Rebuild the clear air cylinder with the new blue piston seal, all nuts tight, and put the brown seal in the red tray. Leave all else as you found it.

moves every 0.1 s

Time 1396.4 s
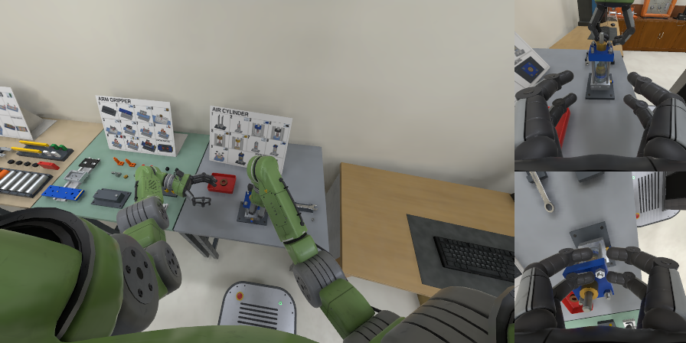C554 R506671332500600500460500408015t518484631i518515631m482516630r482484631e538627264 L453668348595526485485500401073t518544647i518456647m482457647r482544646e428616297

R501499499500500500500
hold
hold
Rt500506500i500495500m500495500r500505500
hold
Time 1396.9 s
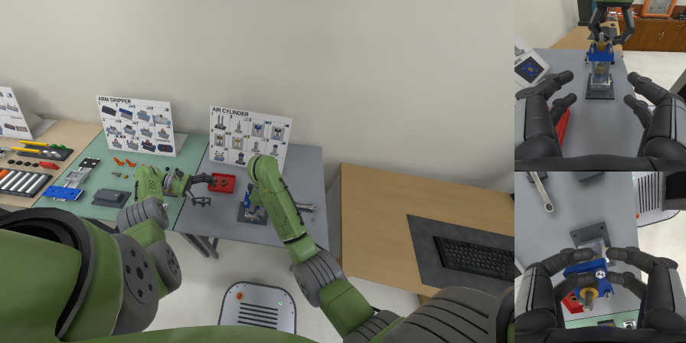C554 R506671332500600500460500408010t518487631i518513631m482514631r482486631e538627264 L453668348595526485485500401073t518544647i518456647m482457647r482544646e428616297

Rt500505500i500495500m500495500r500505500
Rt500504500i500494500m500498500
Rt500503500i500495500m500500499r500500499
Rt500503500i500494500
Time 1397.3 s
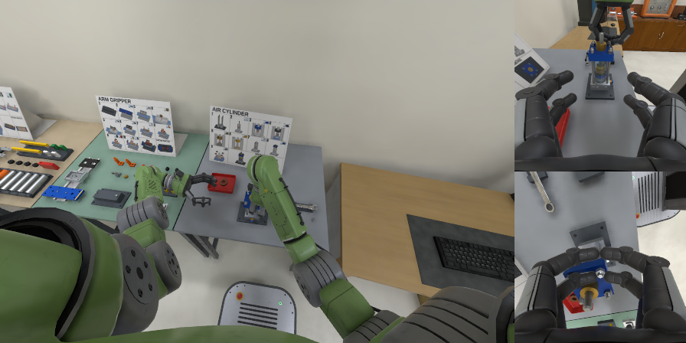C554 R506671332500600500460500408000t518492631i518507631m482512631r482487631e538627264 L453668348595526485485500401073t518544647i518456647m482457647r482544646e428616297

Rt500504500
Rt500501498i500496497m500495498r500505498
Rt500502497i500495496m500494498r500507497
Rt500503497i500494496m500493498r500507497
Rt500503498
hold
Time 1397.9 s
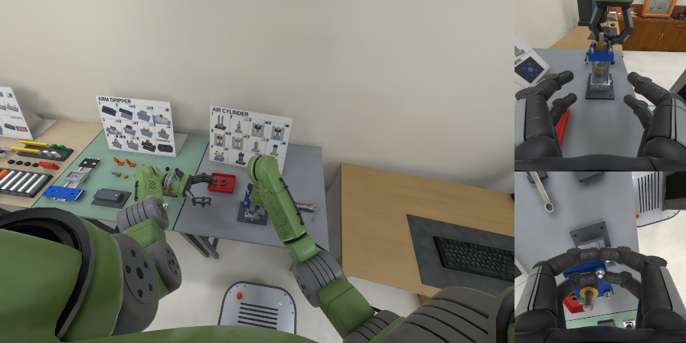C554 R506671332500600500460500408000t518493630i518505630m482511631r482488630e538627264 L453668348595526485485500401073t518544647i518456647m482457647r482544646e428616297

R500500498500511500500r500507497
R498500495500529500500
R496501494500543500500
R495501494500548500500i500495497m500493497r500508497
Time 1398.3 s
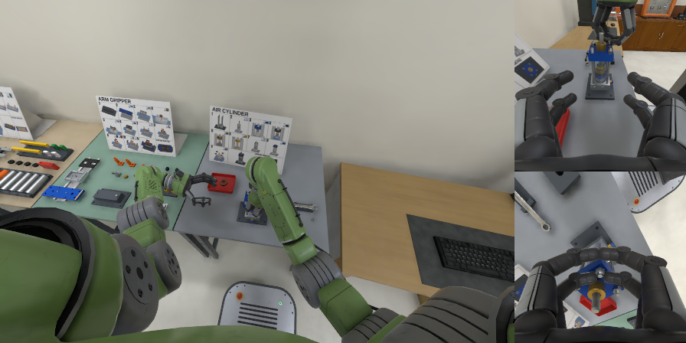C554 R504671330500600500425500434000t518493630i518505630m482511631r482488631e538629264 L453668348595526485485500401073t518544647i518456647m482457647r482544646e427616297

R494501494500549500500t500504498i500494496m500492496r500509496
R493501495500549500500i500493496m500491496r500510496
R495501496500539500500t500505497i500492495m500491495r500511495
R497501497499520500500m500490494r500511494
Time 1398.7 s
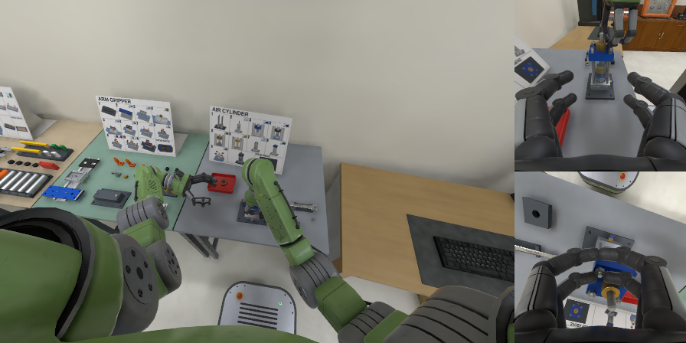C554 R502671329501600501401501487000t518493630i518505630m482511631r482488631e537631264 L453668348595526485485500401073t518544647i518456647m482457647r482544646e428616297

Rt500506497i500491495m500489494r500512494
Rt500506496i500490494m500488493r500513493
R500501498500500501500r500514493
Rt500507496i500489493m500487493r500515492
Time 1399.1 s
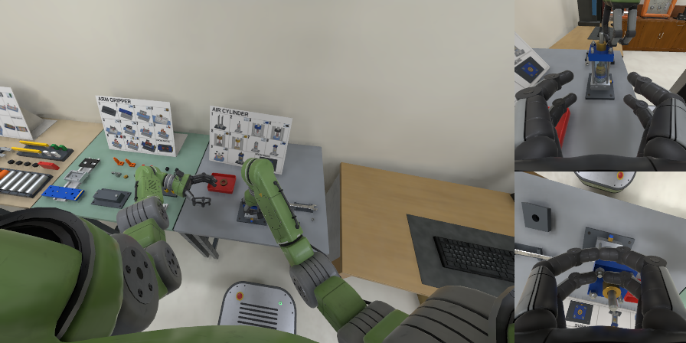C554 R502671329500600500401500489000t518494630i518505630m482511631r482487631e537631264 L453668348595526485485500401073t518544647i518456647m482457647r482544646e428616297

Rt500507495i500488492m500486492
Rt500508495i500487492m500485491r500516491
Rt500506496i500489493m500487492r500515492
Rt500500498i500498497m500494496r500508496
Rt500493500i500507500m500502499r500500499
Rt500491501i500511501m500505500r500497500
hold
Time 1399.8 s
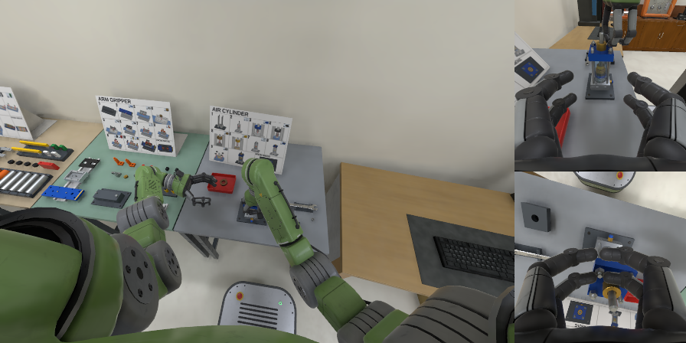C554 R502671329500600500401500489005t518488630i518509630m482512630r482487630e537631264 L453668348595526485485500401073t518544647i518456647m482457647r482544646e427616297

Rr500497501
Rr500498500
hold
R503499499500489500500
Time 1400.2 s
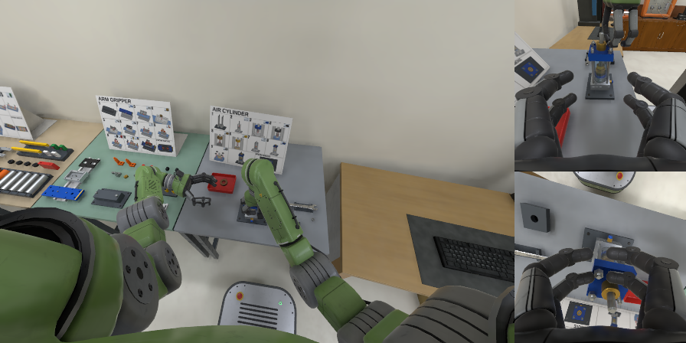C554 R502671329500600500401500489015t518484631i518515631m482516631r482484631e537632264 L453668348595526485485500401073t518544647i518456647m482457647r482544646e428616297

R506499500500471500500r500501500
R508499502500457500500
R508499503500452500500
R506499504500451500500
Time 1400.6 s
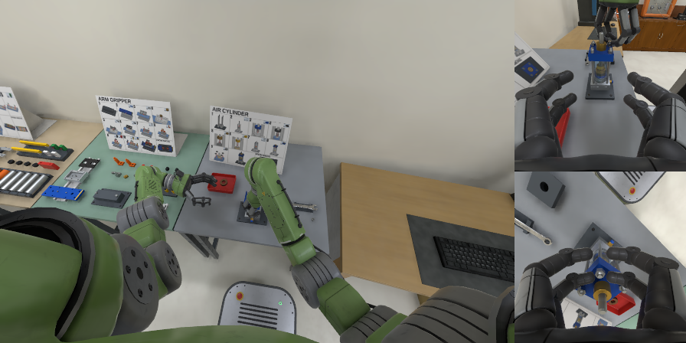C554 R504671330500600500420500441015t518484631i518515631m482516631r482484630e538630264 L453668348595526485485500401073t518544647i518456647m482457647r482544646e428616297

R505500504500451500500
R504500504500462500500
R502499501500481500500
hold
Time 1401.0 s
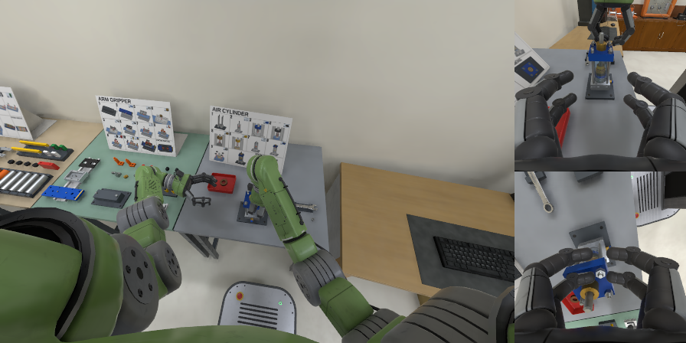C554 R506671332500600499460499408015t518484631i518515631m482516631r482485630e538627265 L453668348595526485485500401073t518544647i518456647m482457647r482544646e428616297

hold
R501500499501500500500
hold
hold
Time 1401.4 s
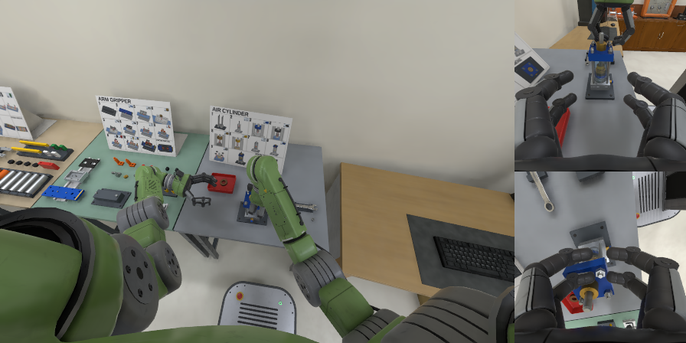C554 R506671332501600500460500408015t518484631i518515631m482516631r482485630e538628264 L453668348595526485485500401073t518544647i518456647m482457647r482544646e428616297

R501499498t500505500i500495500m500495500r500505500
R502499498
Rt500505500i500495500m500495500r500505500
Rt500504500i500495500m500495500r500499500
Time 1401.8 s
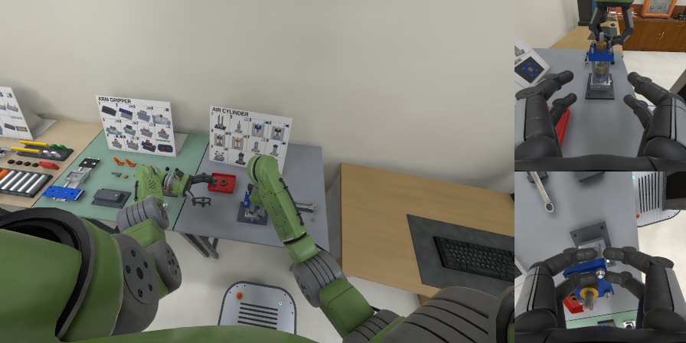C554 R506671332500600500460500408006t518489631i518511631m482512631r482487631e538628264 L453668348595526485485500401073t518544647i518456647m482457647r482544646e428616297

R501500499t500503500i500495500m500500499
Rt500503500i500495500m500500499r500499499
Rt500504500i500496500
Rt500504500
Rt500502497i500494496m500494497r500506497
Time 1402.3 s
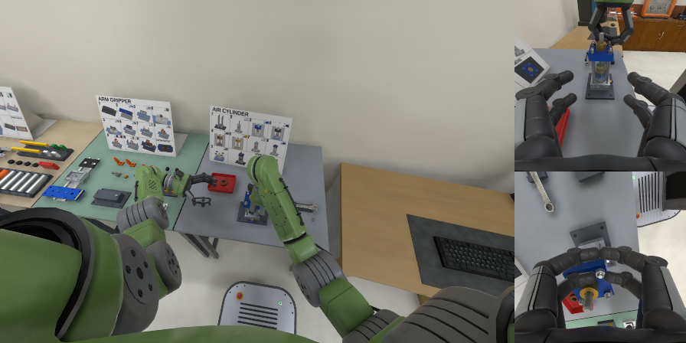C554 R506671332501600500460500408000t518494631i518507632m482513630r482486630e538628264 L453668348595526485485500401073t518544647i518456647m482457647r482544646e428616297

Rt500501497
Rt500502497i500493496m500493497r500506498
hold
R500500497500511500500t500503499
R498500495500529500500
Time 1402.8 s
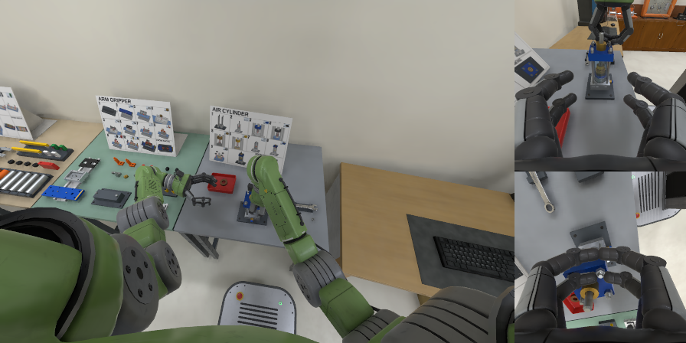C554 R506671332500600500455500410000t518493630i518505630m482512630r482488630e538628264 L453668348595526485485500401073t518544647i518456647m482457647r482544646e428616297

R497500493500543500500m500493497r500506498
R495500493500548500500t500504498i500494496m500492497r500507497
R494500495500549500500t500505497i500493495m500492496r500508496
R494500496500549501500i500492495m500491496r500509496
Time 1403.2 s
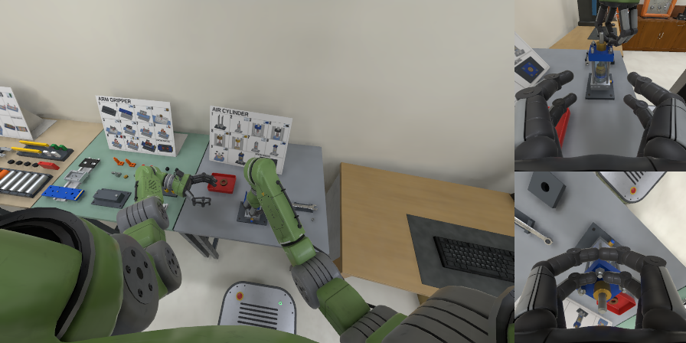C554 R504671330501600500410501456000t518493630i518505630m482511631r482487630e537630264 L453668348595526485485500401073t518544647i518456647m482457647r482544646e428616297

R495501497500538501500t500505497i500491495m500490495r500510495
R497501498500519500500t500506497r500511495
Rt500506496i500490494m500489494r500511494
R500500498499500500500t500507496i500489493m500488493r500512494
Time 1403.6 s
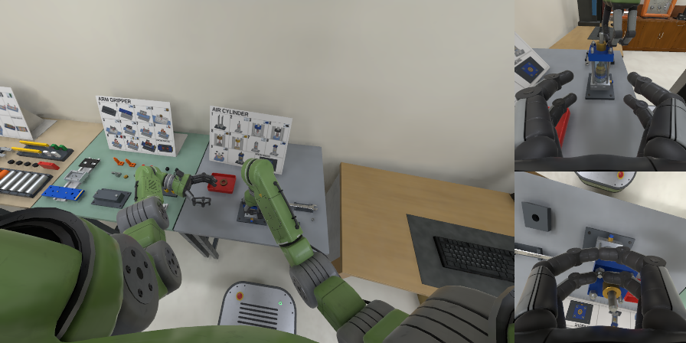C554 R502671329501600501401501489000t518493630i518504630m482511631r482487630e537632264 L453668348595526485485500401073t518544647i518456647m482457647r482544646e428616297

Rm500487493r500513493
Rt500508495i500488492m500486492r500514492
Ri500487491r500515492
Rt500507496i500489493m500487493r500513493
Rt500501498i500498496m500494496r500507496
Rt500494500i500507499m500502499r500500499
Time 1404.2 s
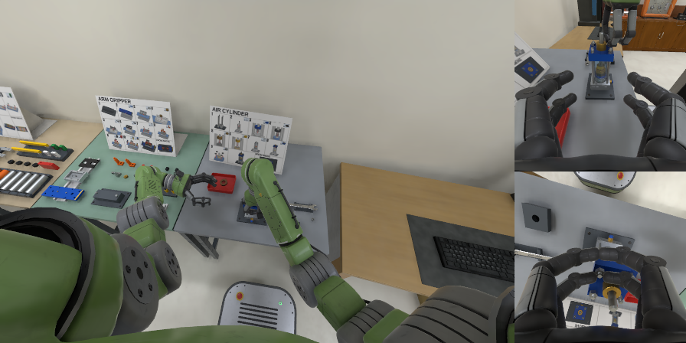C554 R502671329501600500401501489000t518493630i518505630m482511631r482487630e537631264 L453668348595526485485500401073t518544647i518456647m482457647r482544646e428616297

Rt500491501i500511500m500505500r500497500
hold
Rr500497501
Rt500499500
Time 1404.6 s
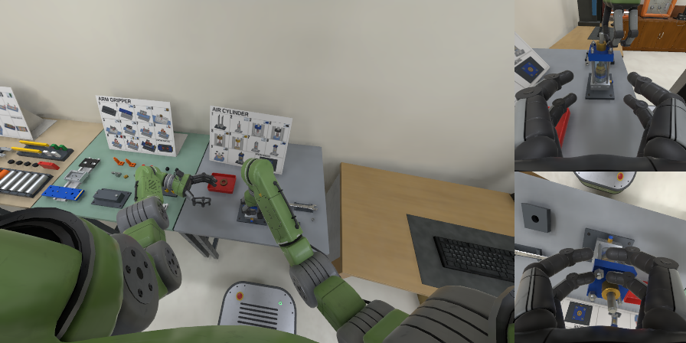C554 R502671329501600500401501489014t518485631i518515630m482515630r482484630e537632264 L453668348595526485485500401073t518544647i518456647m482457647r482544646e428616297

hold
R503499500500490501500r500501500
R506499501500471501500r500501500
R508500501500457500500
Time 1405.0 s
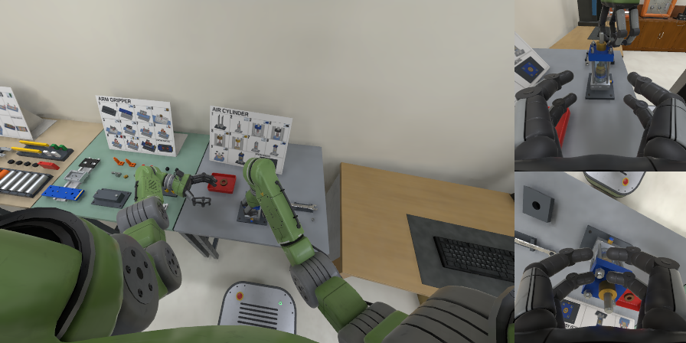C554 R503671330500600499407500463015t518485631i518515630m482516631r482485630e537631264 L453668348595526485485500401073t518544647i518456647m482457647r482544646e428616297

R508499502501452500500
R506499503500451500500
R505499505500451500500
R504500504500462500500
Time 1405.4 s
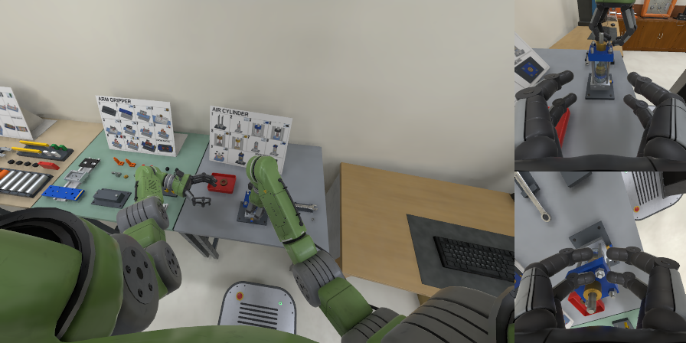C554 R505671331500600499445500416015t518485631i518515630m482516631r482485630e538628264 L453668348595526485485500401073t518544647i518456647m482457647r482544646e428616297

R503499502501481500500
hold
R501499499
R501500498500500500500
hold
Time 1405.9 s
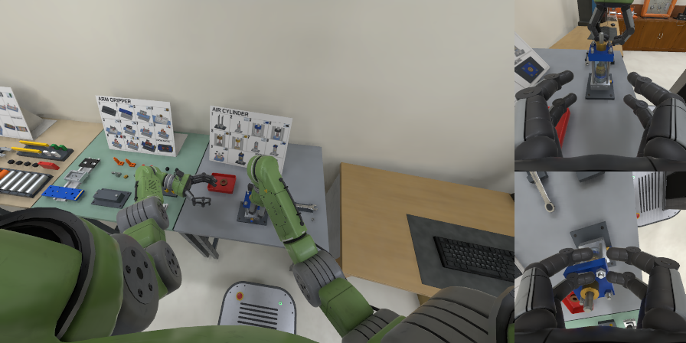C554 R506671332500600500460500408015t518485631i518515630m482516631r482485630e538628264 L453668348595526485485500401073t518544647i518456647m482457647r482544646e428616297

hold
Rt500505500i500496500m500495500r500505500
hold
Ri500496500m500495500r500505500
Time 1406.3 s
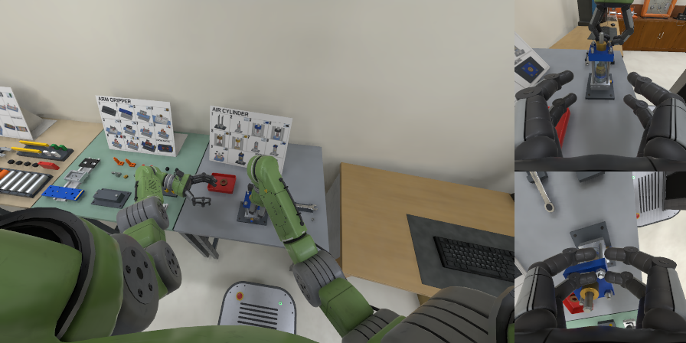C554 R506671332500600500460500408008t518489631i518512630m482513631r482488631e538628264 L453668348595526485485500401073t518544647i518456647m482457647r482544646e428616297

Rt500504500i500496500m500500499r500500499
Ri500496500m500500499r500500499
Rt500504500i500496501
Rt500504500i500495500
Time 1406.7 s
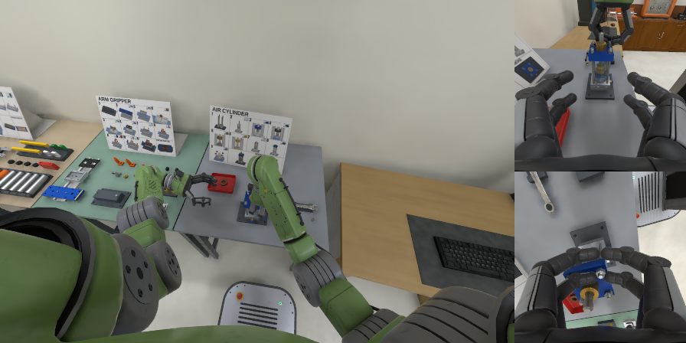C554 R506671332500600500460500408000t518493631i518508631m482513630r482487630e538628264 L453668348595526485485500401073t518544647i518456647m482457647r482544646e428616297

Rt500504500i500495500
Rt500501498i500496497m500495498r500505498
hold
Rt500503497i500495496m500493497r500507497
Rm500494498r500506498
Rt500503499
Ri500495497m500493497r500507497
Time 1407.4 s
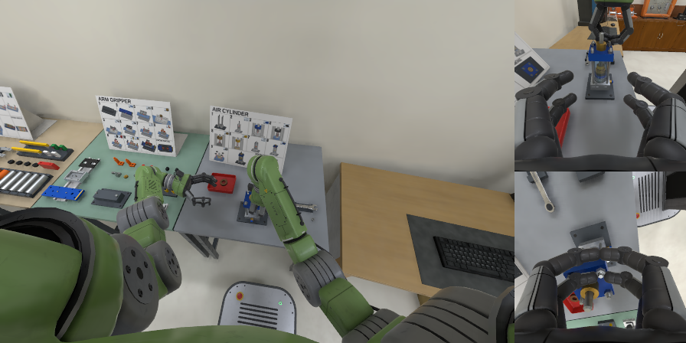C554 R506671332500600500460500408000t518494630i518506630m482512630r482488630e538628264 L453668348595526485485500401073t518544647i518456647m482457647r482544646e428616297

R500500497500510500500i500495498
R498500495500529500500
R496500494500543500500t500503498
R495500494500548500500
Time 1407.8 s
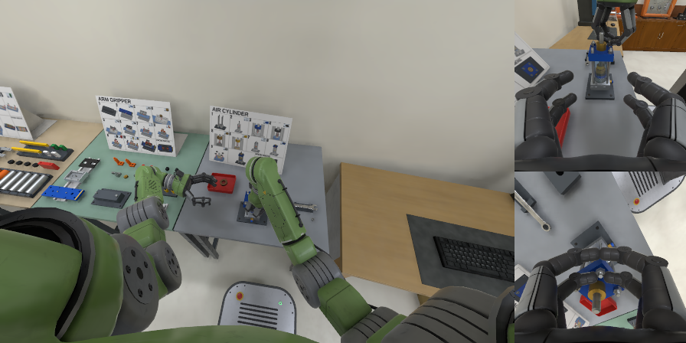C554 R505671331500600500425500433000t518494630i518506630m482512630r482488630e538629264 L453668348595526485485500401073t518544647i518456647m482457647r482544646e428616297

R494500495500549500500t500504498i500494497m500492497
R493501495500549500500i500493496m500492496r500509496
R494501496500538500500t500505497m500491495r500510495
R497501498500520501500i500492495m500490495
